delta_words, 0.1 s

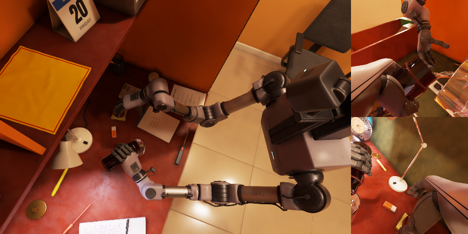R -90 952 421, -14 98 -10, -98 -16 -14, 89, tips 15 -5 124, 25 98 126, 5 99 125, -15 98 122, -38 93 108. L -119 987 258, -72 32 61, 6 91 -41, 23, tips 15 -21 122, 22 -64 124, 5 -55 122, -12 -62 120, -34 -75 109. Base. Camera 1125, 13 91 40, 99 -14 0

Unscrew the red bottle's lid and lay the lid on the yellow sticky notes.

R right 0 open 1t500500500i500500500m500501500r500500500l499503498 L right 3 up 5 away 2 tipnear 4 tipleft 3 close 15t503464488i498524492m500504498r500502499l501504500 B500500500
